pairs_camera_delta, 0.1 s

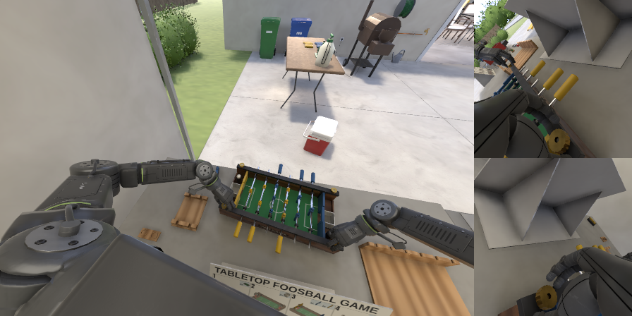R 368 315 580, -1 65 76, -95 23 -21, 39, tips 13 13 105, 20 65 105, 5 65 105, -9 34 52, -18 33 47. L -55 203 678, -1 67 75, -86 -38 33, 40, tips 12 -13 104, 20 -65 105, 5 -65 105, -8 -34 52, -18 -34 47. Base. Camera 746, 0 -66 -75

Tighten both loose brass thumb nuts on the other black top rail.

R: position x=+0 y=+2 z=+0 rotation rx=-0.6 ry=-21.6 rz=-25.0 grip=-1 thumb thumb_x=+0 thumb_y=+0 thumb_z=+0 index index_x=+0 index_y=-1 index_z=+0 middle middle_x=+0 middle_y=+0 middle_z=+0 ring ring_x=+0 ring_y=+0 ring_z=+2 little little_x=+1 little_y=+0 little_z=+1 | L: position x=-1 y=+0 z=+0 rotation rx=-0.1 ry=-13.9 rz=-16.4 grip=-1 thumb thumb_x=+1 thumb_y=-1 thumb_z=+0 index index_x=+0 index_y=+0 index_z=+0 middle middle_x=+0 middle_y=+0 middle_z=+0 ring ring_x=+0 ring_y=+0 ring_z=+2 little little_x=+0 little_y=-1 little_z=+0
